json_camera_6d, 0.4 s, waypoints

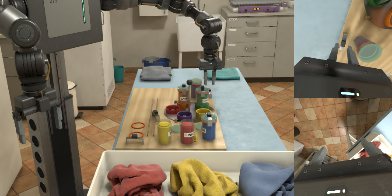R -310 99 1039, 4 93 36, 68 -29 68, 110. L 318 -79 1802, 3 93 36, -100 4 -2, 28. Base. Camera 1522, -4 -93 -36
{"right": {"position": [-0.310, 0.099, 1.039], "rotation": [-0.736, -0.219, 0.640, 0.676, -0.288, 0.679], "gripper": 0.110}, "left": {"position": [0.318, -0.079, 1.802], "rotation": [0.033, 0.358, -0.933, -0.999, 0.042, -0.019], "gripper": 0.028}, "base": [0.000, 0.000, 0.000]}

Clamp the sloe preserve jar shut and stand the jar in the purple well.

{"right": {"position": [-0.310, 0.099, 1.039], "rotation": [-0.736, -0.219, 0.640, 0.676, -0.288, 0.679], "gripper": 0.110}, "left": {"position": [0.318, -0.047, 1.815], "rotation": [0.025, 0.357, -0.934, -0.999, 0.042, -0.010], "gripper": 0.028}, "base": [0.000, 0.000, 0.000]}
